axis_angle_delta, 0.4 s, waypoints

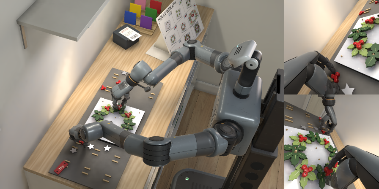R 570 -40 66, 5 -2 -100, 77 63 3, 7, tips 16 29 123, 25 61 125, 6 45 63, -14 43 56. L 676 198 28, 0 0 -100, -83 55 0, 17, tips 17 -23 124, 26 -69 125, 6 -44 75, -13 -40 66. Base. Camera 241 1154 1486, 12 -67 -73, -96 -26 7

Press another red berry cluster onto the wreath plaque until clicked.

right position: -0.1 -0.1 0.1; rotation: -0.07 0.85 -0.53 0.1; gripper: 0.0; thumb: 0.3 1.2 -0.3; index: -0.1 -1.2 -0.4; middle: 0.0 0.0 0.0; ring: 0.0 0.0 0.0
left position: 0.0 0.0 0.0; thumb: 0.0 0.0 0.0; index: 0.0 0.0 0.0; middle: 0.0 0.0 0.0; ring: 0.0 0.0 -0.1
base: 0.0 0.0 0.0
